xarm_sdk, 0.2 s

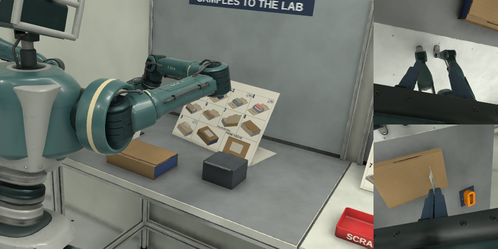R 488 -65 187, 7 34 -94, 19 92 34, 0. L 342 140 148, -6 -24 -97, -20 -95 25, 55. Base. Camera -746 -704 665, 88 33 -34, 37 -93 6
right.set_servo_cartesian([488.3, -65.2, 187.5, 159.8, -0.2, 168.2])
right.set_gripper_position(2)
left.set_servo_cartesian([341.7, 140.4, 148.5, 165.8, 0.3, -12.0])
left.set_gripper_position(425)
base.move(0.0, 0.0, 0.0)

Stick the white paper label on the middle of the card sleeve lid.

right.set_servo_cartesian([488.9, -65.9, 178.4, 159.8, -0.1, 168.0])
left.set_servo_cartesian([341.8, 140.8, 148.3, 165.7, 0.3, -12.0])
base.move(0.1, -0.1, 0.0)
